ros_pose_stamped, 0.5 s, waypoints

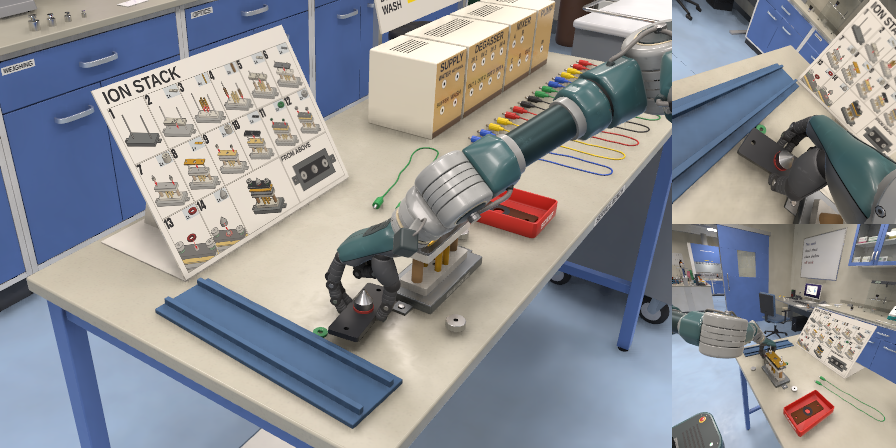R 499 -235 27, 1 2 -100, 100 -1 1, 38, tips 15 20 124, 24 73 125, 7 73 125, -10 40 59, -21 39 54. Base. Camera 167 528 636, 38 -78 -50, -90 -44 0
pose: {position: {x: 0.4995, y: -0.2348, z: 0.0273}, orientation: {x: -0.710, y: -0.705, z: -0.008, w: 0.003}}
gripper: {position: 0.0385}
thumb: {thumb_x: 0.0155, thumb_y: 0.0199, thumb_z: 0.1242}
index: {index_x: 0.0241, index_y: 0.0734, index_z: 0.1253}
middle: {middle_x: 0.0068, middle_y: 0.0734, middle_z: 0.1253}
ring: {ring_x: -0.0095, ring_y: 0.0399, ring_z: 0.0591}
little: {little_x: -0.0209, little_y: 0.0391, little_z: 0.0536}
base: {forward: 0.0000, left: 0.0000, turn_left: 0.000}

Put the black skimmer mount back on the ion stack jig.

pose: {position: {x: 0.4989, y: -0.2349, z: 0.0480}, orientation: {x: -0.709, y: -0.705, z: -0.005, w: 0.002}}
gripper: {position: 0.0237}
thumb: {thumb_x: 0.0173, thumb_y: 0.0427, thumb_z: 0.1182}
index: {index_x: 0.0227, index_y: 0.0610, index_z: 0.1226}
middle: {middle_x: 0.0062, middle_y: 0.0620, middle_z: 0.1211}
ring: {ring_x: -0.0105, ring_y: 0.0416, ring_z: 0.0564}
little: {little_x: -0.0206, little_y: 0.0401, little_z: 0.0520}
